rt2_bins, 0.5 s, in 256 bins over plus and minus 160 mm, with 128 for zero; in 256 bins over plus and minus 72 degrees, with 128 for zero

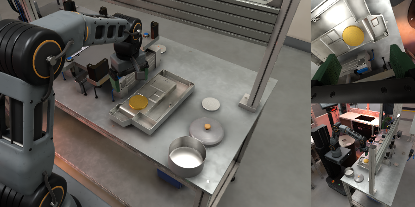R 492 74 173, -2 0 -100, -94 35 2, 94. Camera 0 -375 750, 57 40 -72, 57 -82 0

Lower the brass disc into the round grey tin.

0 145 112 79 128 128 170 0
